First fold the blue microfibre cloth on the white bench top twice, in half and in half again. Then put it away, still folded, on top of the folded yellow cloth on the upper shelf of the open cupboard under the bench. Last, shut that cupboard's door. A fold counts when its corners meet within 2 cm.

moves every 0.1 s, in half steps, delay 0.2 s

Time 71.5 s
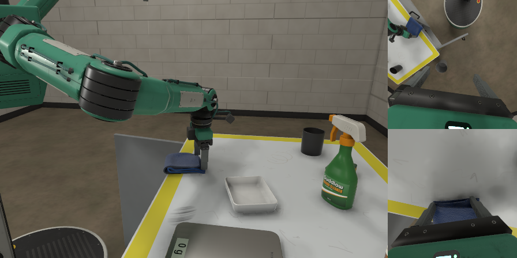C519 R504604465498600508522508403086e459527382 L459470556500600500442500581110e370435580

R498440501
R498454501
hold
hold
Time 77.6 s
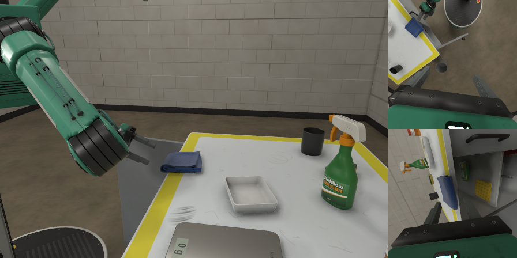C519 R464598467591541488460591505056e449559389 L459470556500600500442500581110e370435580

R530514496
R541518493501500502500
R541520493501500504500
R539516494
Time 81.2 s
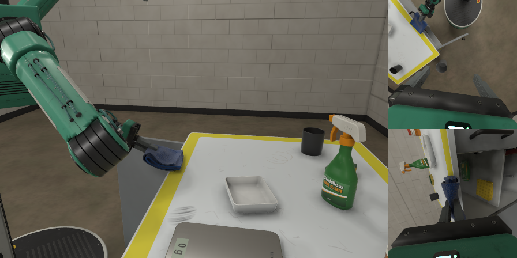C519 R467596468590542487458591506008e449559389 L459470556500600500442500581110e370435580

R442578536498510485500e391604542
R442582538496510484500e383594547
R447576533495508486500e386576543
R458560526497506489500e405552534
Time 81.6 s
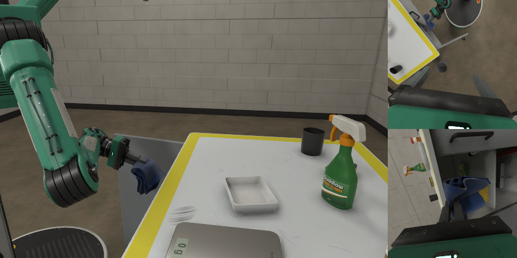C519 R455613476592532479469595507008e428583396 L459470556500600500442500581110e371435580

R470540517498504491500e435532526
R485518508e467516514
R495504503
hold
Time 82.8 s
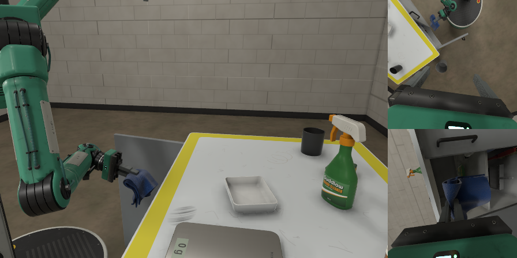C519 R447625480593525474476597507008e406596403 L459470556500600500442500581110e371435580

hold
hold
hold
hold
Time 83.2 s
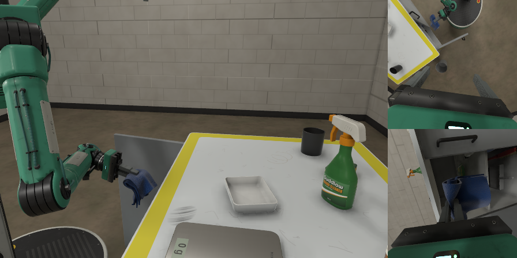C519 R447625480593525474476597507008e406596403 L459470556500600500442500581110e371435580

hold
hold
hold
hold
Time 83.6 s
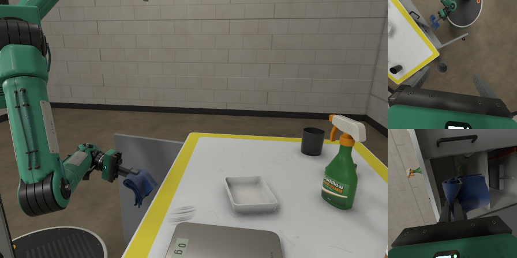C519 R447625480593525474476597507008e406596403 L459470556500600500442500581110e371435580

hold
hold
hold
hold
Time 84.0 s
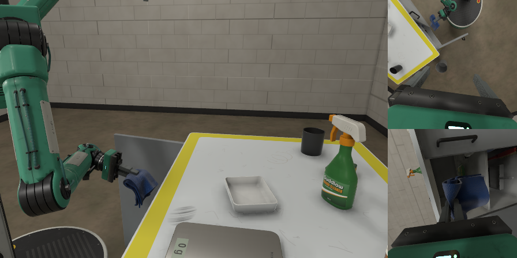C519 R447625480593525474476597507008e406596403 L459470556500600500442500581110e371435580

hold
hold
hold
hold
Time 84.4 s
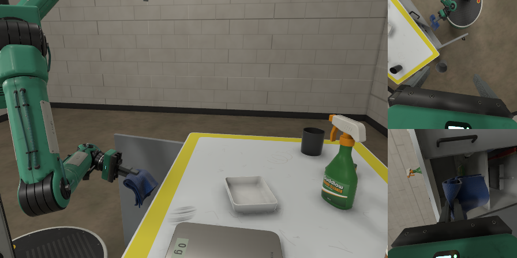C519 R447625480593525474476597507008e406596403 L459470556500600500442500581110e371435580

hold
hold
hold
hold
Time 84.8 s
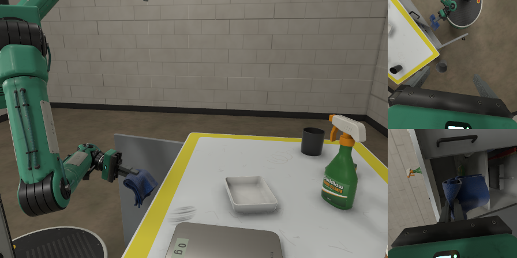C519 R447625480593525474476597507008e406596403 L459470556500600500442500581110e371435580

hold
hold
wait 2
R516510511e483508510
R535526522499498496500e463516521
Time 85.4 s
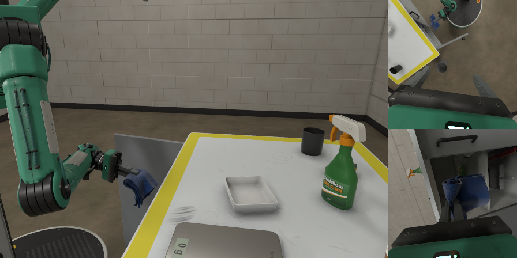C519 R447625480593525474476597507008e406596403 L459470556500600500442500581110e371435580

R553542533498496493500e472520534
R565550541498494493500
R576554546499494496500
R579556545499494496500
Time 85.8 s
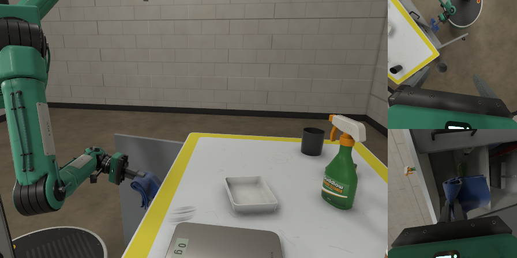C519 R453629483594523474478597506008e401599407 L459470556500600500442500581110e371435580

R582554539499494496500
R586550534499496496500
R591544523499496496500
R596536514499496496500
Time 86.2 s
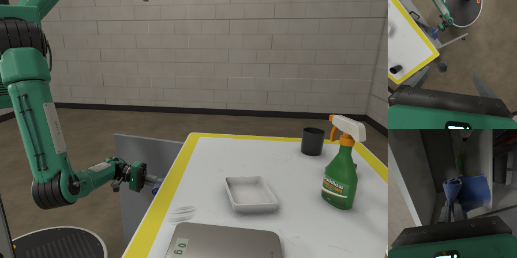C519 R471642494596519478482598504008e407601419 L459470556500600500442500581110e371435580

R603526502499496496500
R604518493499498496500e554486530
R604514485499498496500e555482526
R605510479
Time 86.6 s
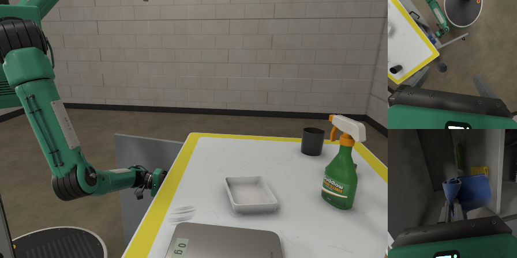C519 R492651498597515480485599503008e416601429 L459470556500600500442500581110e371435580

R604506477499500496500
R601506478499500496500
R599506480
R593506480499498498500
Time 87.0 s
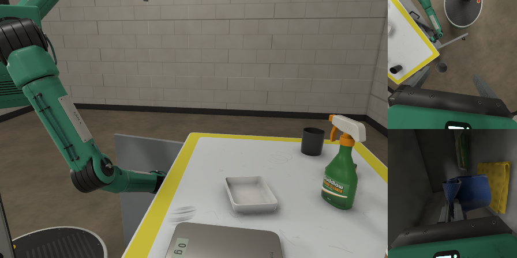C519 R515654494597513480488599503008e426597435 L459470556500600500442500581110e371435580

R575504483
R551502489501500498500
R524498496501500498500
hold
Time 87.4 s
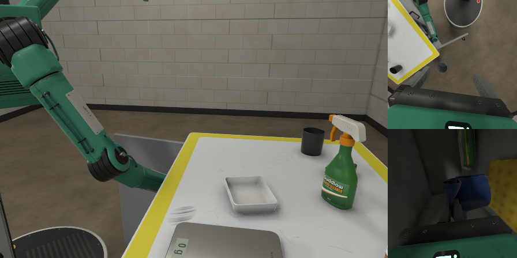C519 R535656491598511481489599502008e435593443 L459470556500600500442500581110e370435580

hold
hold
R498496499
hold
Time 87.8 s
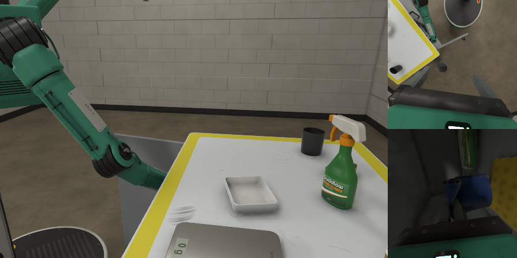C519 R538656490598511481489599502008e437592446 L459470556500600500442500581110e370435580

hold
hold
hold
hold
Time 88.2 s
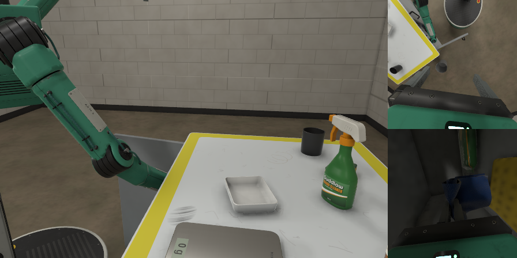C519 R539657490598511481490599502008e437592446 L459470556500600500442500581110e370435580

hold
hold
hold
hold
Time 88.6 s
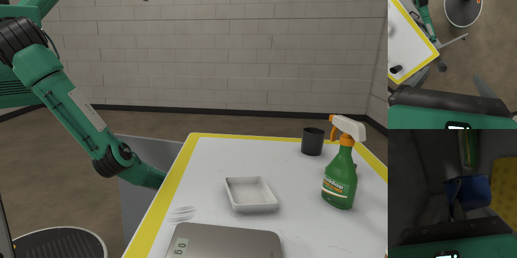C519 R539656490598511481490599502008e437592446 L459470556500600500442500581110e370435580

hold
hold
hold
hold
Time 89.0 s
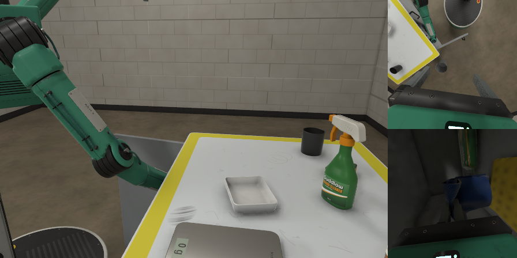C519 R539656490598511481490599502008e437592446 L459470556500600500442500581110e370435580

R516510496499500502500
R529526493500500506500
R515542498503500511500
R485550502504500516500
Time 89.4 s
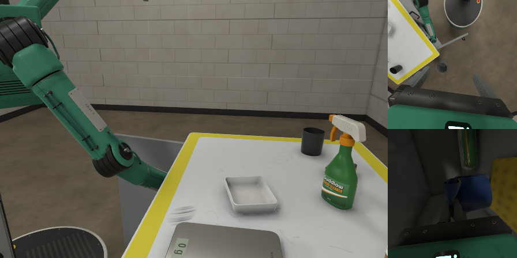C519 R539657490598511481489599502008e437591448 L459470556500600500442500581110e370435580

R457542507503500518500
R441528511503500518500
R435524511505500520500
R436528513504500522500
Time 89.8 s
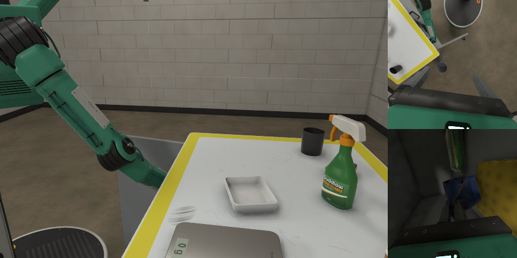C519 R539667490596522482479598504008e437591453 L459470556500600500442500581110e370435580

R442536513504500522500
R449542513504500522500
R458542509505500520500
R469536506503500518500
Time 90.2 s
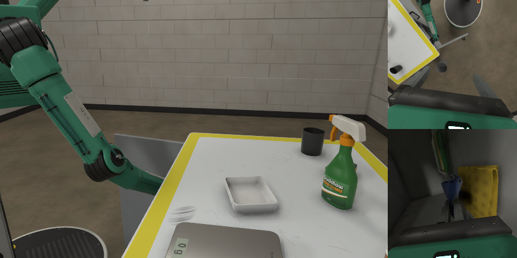C519 R526674493591536482464593507008e430596445 L459470556500600500442500581110e370435580

R482522503503500511500
hold
R498498501501500502500
hold
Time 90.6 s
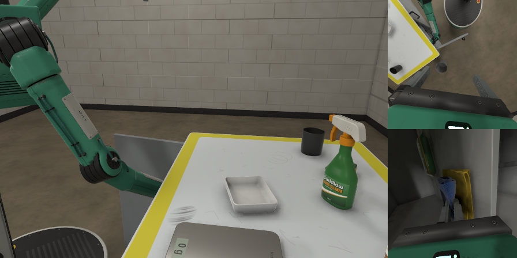C519 R519682494587547483454588509008e427597446 L459470556500600500442500581110e371435580

R498498499499500502500
hold
hold
R498496499500500500510
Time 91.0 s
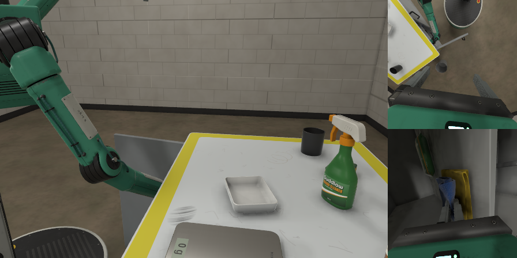C519 R519682494586548483453588509008e427597445 L459470556500600500442500581110e371435580

R498494499500500500517
R494490500
R485484502
R467478507
R453472512e484506469
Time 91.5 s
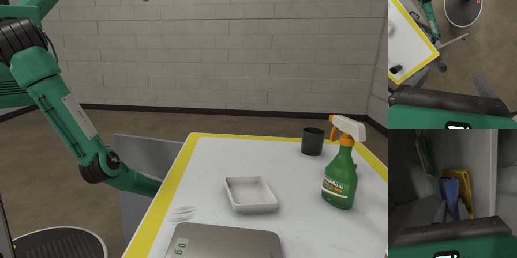C519 R519681494586548483453588509025e427597445 L459470556500600500442500581110e370435580

R447470510
R454472510500500500503
R469484506
R489492501
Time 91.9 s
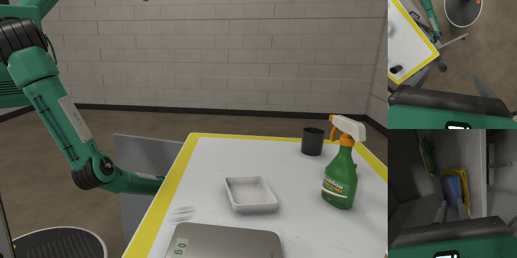C519 R510676496586549483452587509025e423598437 L459470556500600500442500581110e370435580

hold
hold
hold
hold
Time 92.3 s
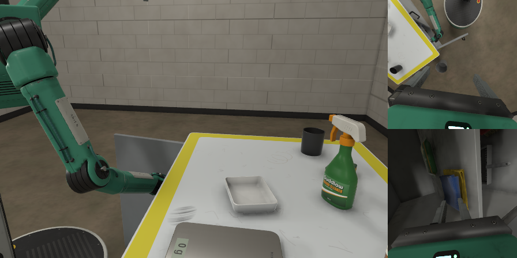C519 R506675496586549484452587509028e421599435 L459470556500600500442500581110e371435580

R486492482500494500500
R473484463500488500500
R458478441500484500500
R449472430500480500500
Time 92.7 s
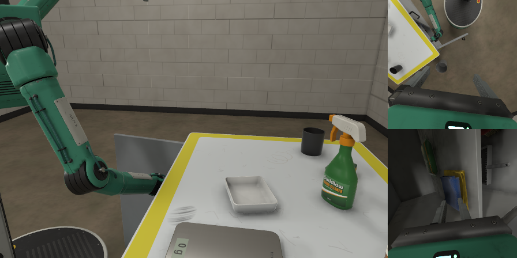C519 R505674494586549486452587508028e421599433 L459470556500600500442500581110e371435580

R445470422500478500500
R447470427500478500500
R458476443499482502500
R470484458499488502500
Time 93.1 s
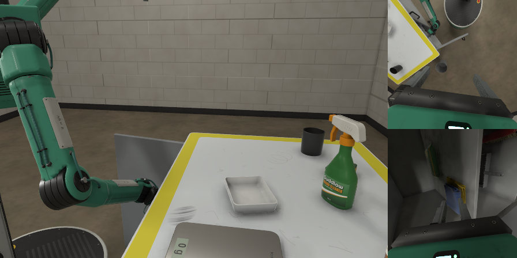C519 R495668479587549498451587501028e417594408 L459470556500600500442500581110e371435580

R483492479500494500500
hold
hold
L496498501
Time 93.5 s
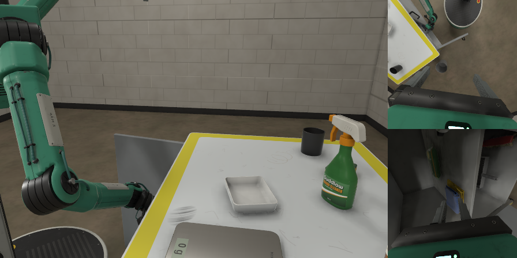C519 R489666471586550505450586497028e416588394 L459470556500600500442500581110e371435580

hold
R498496499
R510500503500502500492
R529504506500504500500e519504520
R553510511499508502486
R570514515501512504500
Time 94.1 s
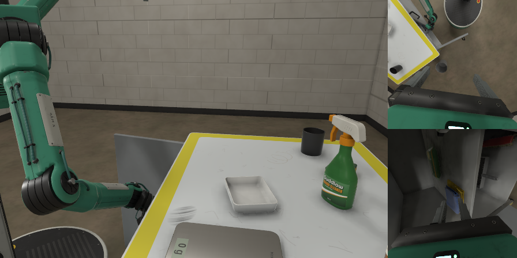C519 R490666471586550505450586497022e416588395 L459470556500600500442500581110e371435580

R576516517501514504493
R570514515501512504500
R565514514499510504500
R558516514499508504500
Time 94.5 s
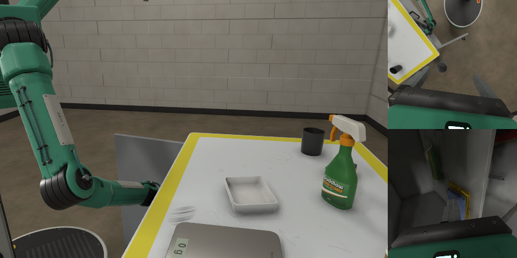C519 R504669475585552498448585502000e422591405 L459470556500600500442500581110e371435580

R556516514501508504500
R559516512501506502500
R553514512499506502500
R545510510499506502500
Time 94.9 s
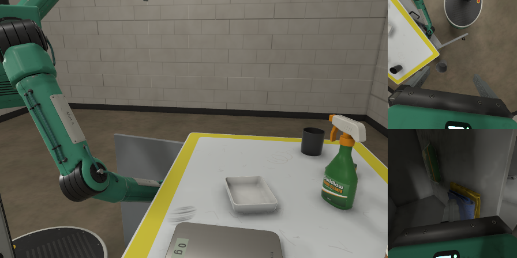C519 R518673478583555492446584505000e427593417 L459470556500600500442500581110e370435580

R529506508501504502500
R512500503
hold
hold
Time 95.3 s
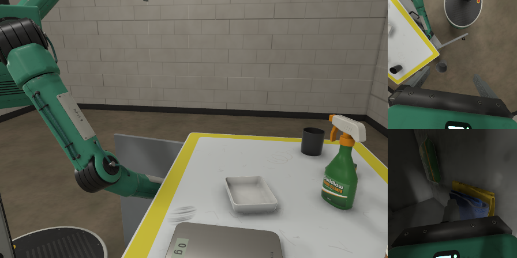C519 R528676480582556489445583507000e432593427 L459470556500600500442500581110e370435580

hold
R502506499498500491500
R509512498496500484500
R510510501497500487500
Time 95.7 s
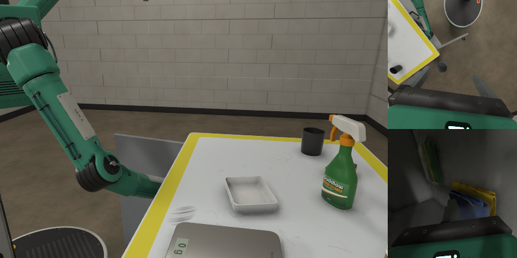C519 R528676480582556489444583508000e432593428 L459470556500600500442500581110e370435580

R513506499500500494500
R513504497
R515502498501500498500
R515502498
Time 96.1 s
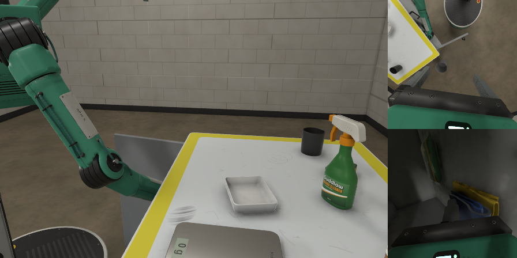C519 R530679480586549489451587506000e432594434 L459470556500600500442500581110e370435580

R515502498
R515502498
R514504495
R511506497
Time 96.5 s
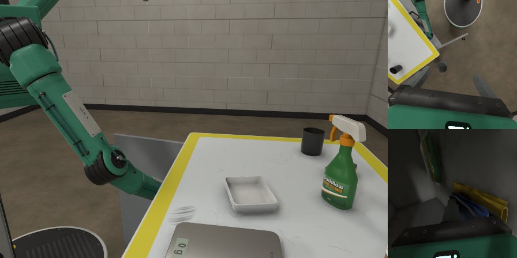C519 R534680480587548489452588507000e434593438 L459470556500600500442500581110e370435580

R506502500
R498486499
R488468499
R468462495
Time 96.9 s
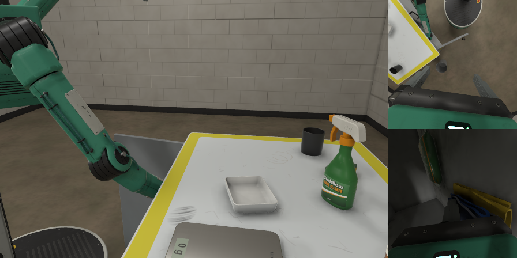C519 R537682479587548489452588507000e436592441 L459470556500600500442500581110e370435580

R450464492
R446468491e479502440
R455474492
R474484495
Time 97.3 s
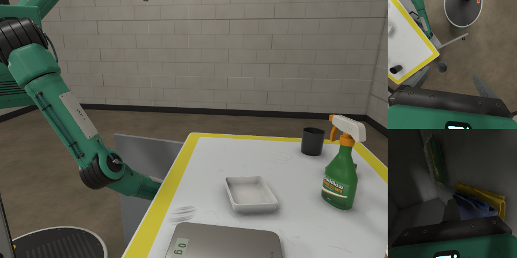C519 R531675478587549489452587507000e432593429 L459470556500600500442500581110e370435580

hold
hold
hold
R475498510499500496500
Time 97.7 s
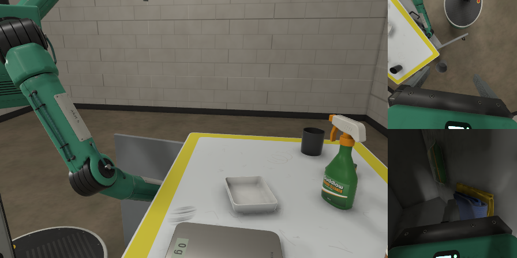C519 R525672477587549489452587507000e430593422 L459470556500600500442500581110e370435580

R449502519498500491500
R431506524497500489500
R429508526497500487500
R439518525499500487500
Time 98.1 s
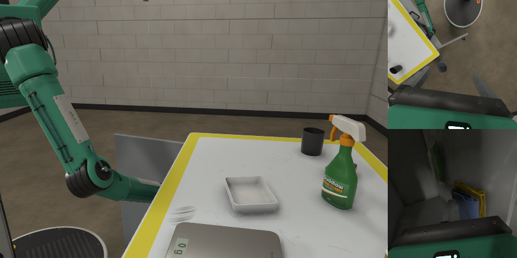C519 R520673479588546488454589506000e427594422 L459470556500600500442500581110e370435580

R460528518499500489500
R475534514499500489500
R483532510498500491500
R488520505
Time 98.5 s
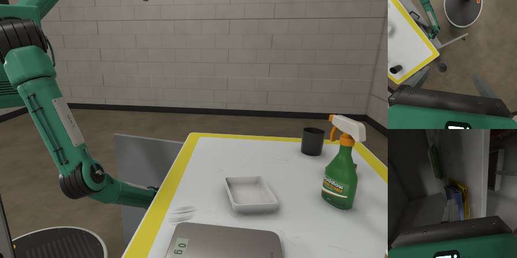C519 R507678484592538488463593505000e421598426 L459470556500600500442500581110e370435580

R496504501499500498500
hold
hold
hold
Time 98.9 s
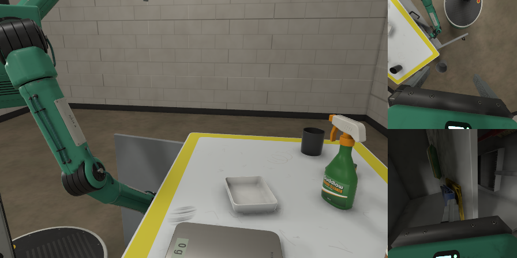C519 R506682485593534488466594504000e419600432 L459470556500600500442500581110e371435580

hold
R500498500
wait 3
R511502497
R520508495
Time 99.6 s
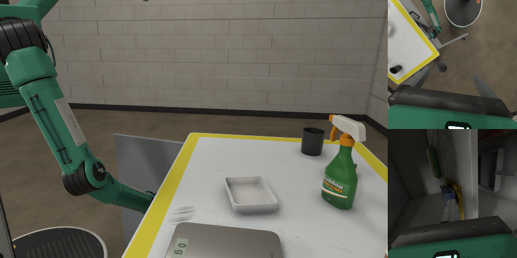C519 R506682485593534488466594504000e419600432 L459470556500600500442500581110e371435580

R522504494
R518500495
R516492496
R511490499
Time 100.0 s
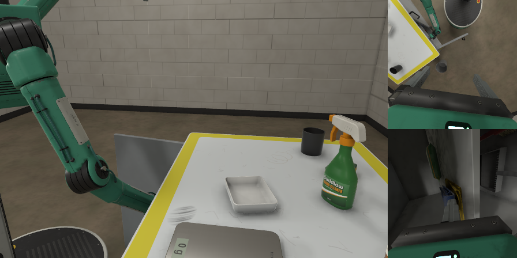C519 R509683484593534488466594504000e421599435 L459470556500600500442500581110e371435580

R509488498
R509488498
hold
hold
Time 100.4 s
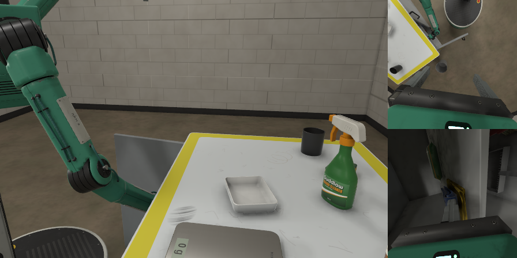C519 R512682483593534488466594504000e423598435 L459470556500600500442500581110e371435580

R498498499
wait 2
R491500502
R482504503
R478504504498498501500
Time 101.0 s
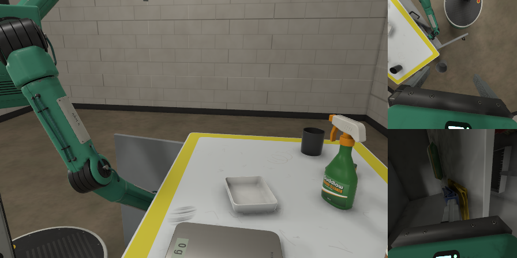C519 R513681483593534488466594504000e423598434 L459470556500600500442500581110e370435580

R479498502495494505500
R484484498485486508500
R490472493478480513500
R494468490475476514500
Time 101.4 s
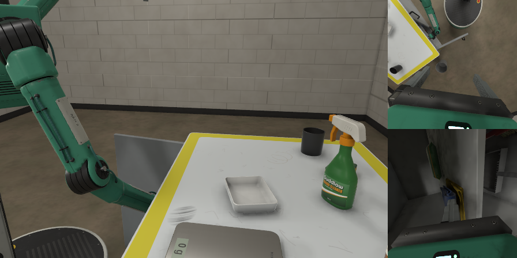C519 R510682484593535488465594503000e421599433 L459470556500600500442500581110e370435580

R498472491473474513510
R505478491473474509507
R513486491474474505504e530476467
R518492488474474505500
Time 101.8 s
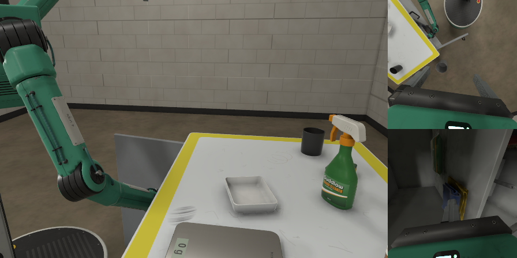C519 R508677482590543497457588479006e423595419 L459470556500600500442500581110e371435580

R522492487472472505507
R522492489472472503500
R520494489474472503504
R520494489474474505500
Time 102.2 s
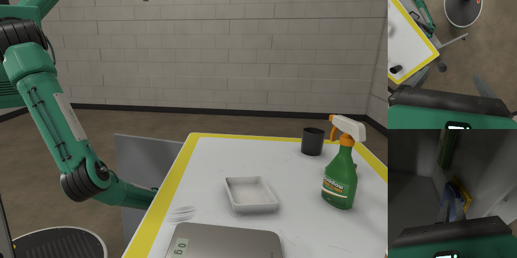C519 R512675480588547506461580453014e429590412 L459470556500600500442500581110e371435580

R522492487474474505504
R518494488476476504500
R515494492481480503500
R507496496489488501500
